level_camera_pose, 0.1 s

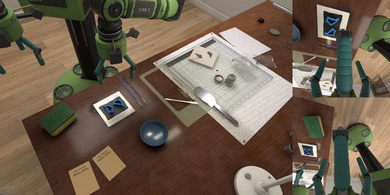R -336 395 402, 0 100 0, -99 0 14, 102. L -79 458 423, 1 100 -5, -98 2 22, 101. Camera 559, 4 81 59, 100 -5 0
R416599351500600500401500514102 L480615356501600495402502522101

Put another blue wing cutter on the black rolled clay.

R416599351500600500401500513102 L482613362501600497402502522102
